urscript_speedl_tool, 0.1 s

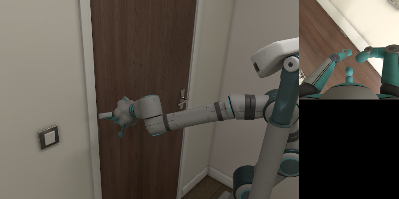R -152 585 1045, -60 53 61, -52 -83 21, 20, tips 0 0 179, 25 15 132, -25 15 132. Camera 1775, 1 42 91, 100 -3 0

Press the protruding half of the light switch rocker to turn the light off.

speedl(in_tool([0.249, 0.017, 0.010, -0.07, 0.06, 0.28]), a=5)
rq_move(228)
set_thumb([0.000, 0.000, 0.000])
set_index([0.000, 0.000, 0.000])
set_middle([0.000, 0.000, 0.000])
